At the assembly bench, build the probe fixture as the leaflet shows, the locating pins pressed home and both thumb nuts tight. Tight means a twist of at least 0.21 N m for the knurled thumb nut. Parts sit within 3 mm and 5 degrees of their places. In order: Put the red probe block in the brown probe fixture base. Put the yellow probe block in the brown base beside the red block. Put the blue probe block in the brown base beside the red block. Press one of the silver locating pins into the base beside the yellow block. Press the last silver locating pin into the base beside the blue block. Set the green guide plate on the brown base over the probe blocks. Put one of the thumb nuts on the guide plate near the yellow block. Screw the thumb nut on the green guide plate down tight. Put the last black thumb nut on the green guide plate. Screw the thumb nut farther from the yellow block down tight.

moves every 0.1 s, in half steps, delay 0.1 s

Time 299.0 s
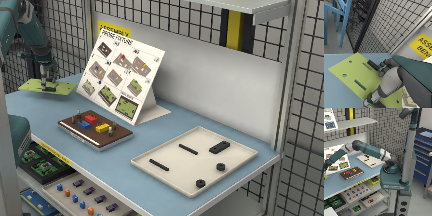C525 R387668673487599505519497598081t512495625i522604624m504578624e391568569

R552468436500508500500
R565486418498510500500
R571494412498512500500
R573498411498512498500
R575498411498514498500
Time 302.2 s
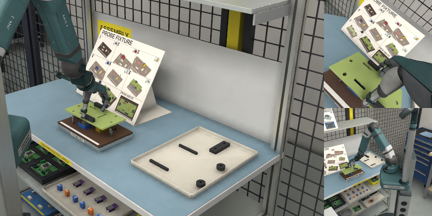C525 R445665598490599508563500578081t516494625i521603623m504578624e417534536

R498508498
R498508500
R500508500
R500510500
R500510500t505542500
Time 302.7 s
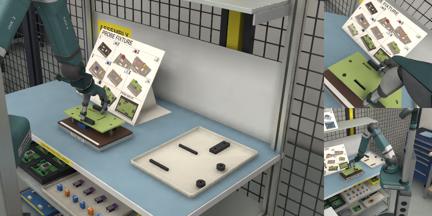C525 R445668597490599507563501578081t514494625i522603624m504578624e417535538

R500514500
R500518500
R500498500
Rt503548499i498461500m500501500
hold
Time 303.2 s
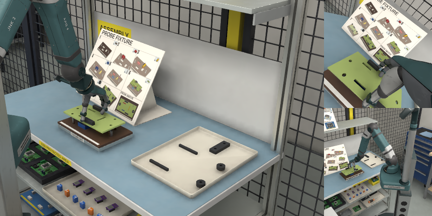C525 R445668598490599507563501578081t514494625i523602624m504577624e417535538

R500500498
hold
hold
hold
R500496500500502502500
R500498500500504502500
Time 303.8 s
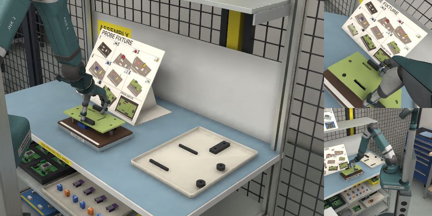C525 R445668597489599507563501578081t513494625i523603624m504578624e417535538

R502500500502504502500
R502504498500504502500
R500508500500502502500
R500512500t506546499
R500514500
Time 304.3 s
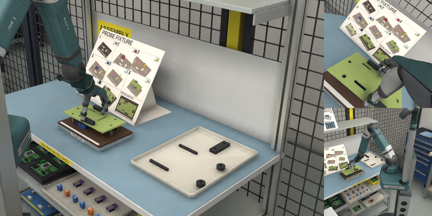C525 R445668597488599508565502576081t512495625i524603624m504578624e418535538

R500500500
R500498500t508546499i496459499
hold
hold
hold
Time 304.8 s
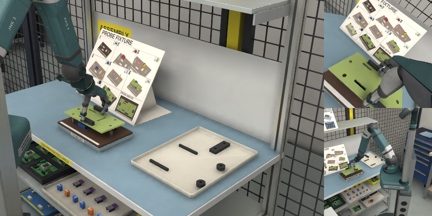C525 R445668597488599508565502576081t514495625i522603624m504578624e418535538

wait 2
R500496500
R500496500502500498500
R502500500
R502506500
R502510500500500500500
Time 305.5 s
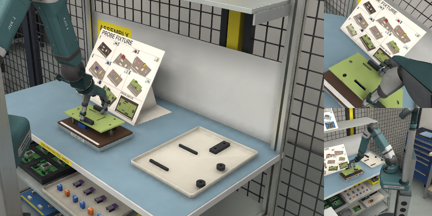C525 R445668597488599508565501576081t514495625i521603623m504578624e418535538

R502510500t504546499i499459500
R502510500
R500510500
R500510500
R500508498
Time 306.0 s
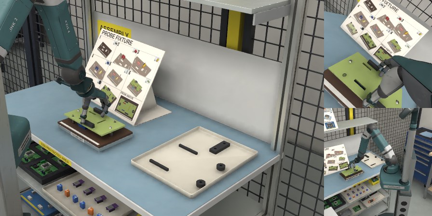C525 R445671598488599508565501576081t514495625i522603624m504578624e419538540

R502508498
R500510500
R500510500
R500498500
hold
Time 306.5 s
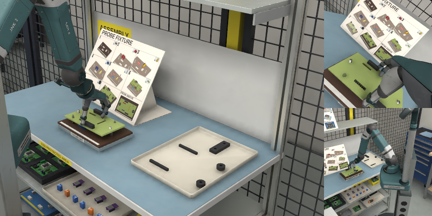C525 R445672598489599509565501576081t514494625i523603624m504578624e419538541

R500500500
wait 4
R502500502
R500500502
R498500502
R496502501
R497502496
